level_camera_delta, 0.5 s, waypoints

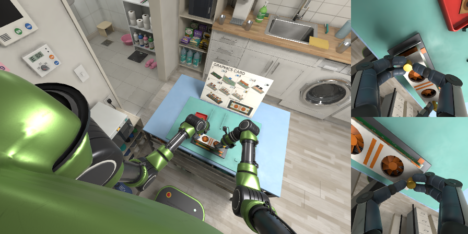R 298 872 319, 0 100 1, 97 0 23, 11, tips 0 -14 130, 12 14 131, -12 14 131. L 156 873 399, -1 100 -1, 88 1 47, 11, tips 0 14 129, 12 -14 131, -12 -13 130. Base. Camera 948, 0 85 53, 100 0 0

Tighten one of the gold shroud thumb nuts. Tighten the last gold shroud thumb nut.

R500501502499595500489t500510494i500492496m500492496 L500500498501595500489t500490494i500508496m500506497 B500500500
